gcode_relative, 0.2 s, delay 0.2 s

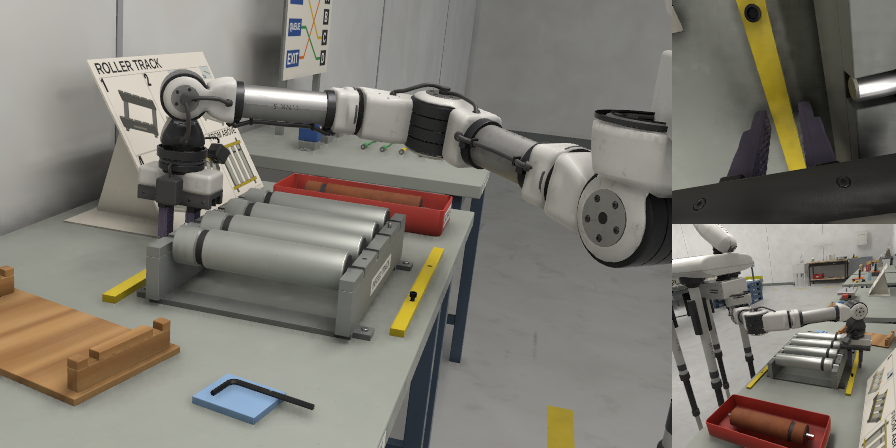R 839 -106 18, 1 0 -100, -100 0 -1, 26. Base. Camera 353 880 377, 24 -93 -27, -96 -27 9

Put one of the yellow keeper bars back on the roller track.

G91 G1 X0.0 Y-0.1 Z-0.4 A0.0 B0.0 C0.0 S0.3
